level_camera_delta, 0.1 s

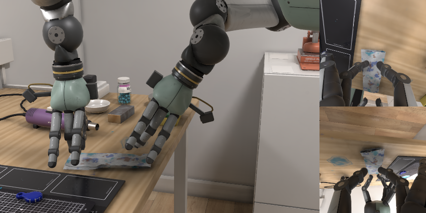R -40 307 748, -58 81 -1, -4 -3 -100, 24, tips 0 -21 145, 23 102 129, 0 20 147, -23 103 129. L -173 327 750, 6 100 -4, 7 4 100, 16, tips 0 18 145, 23 -96 135, 0 -16 147, -23 -102 129. Camera 366, 0 31 95, 100 1 0

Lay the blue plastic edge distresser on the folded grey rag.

R508483507501503497499t500501500i500500500m500499500r500500500 L499490500500500500501t500500500i500496496m500500499r500499500
